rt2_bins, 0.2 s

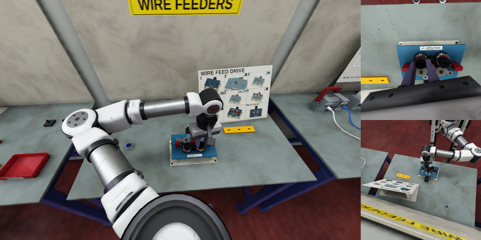R 569 -118 112, 0 0 -100, -21 98 0, 27. Base. Head -4 47. Camera 250 -5 600, 68 -5 -73, -7 -100 0

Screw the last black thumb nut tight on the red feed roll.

0 128 128 128 128 128 38 215 128 128 128 128 128
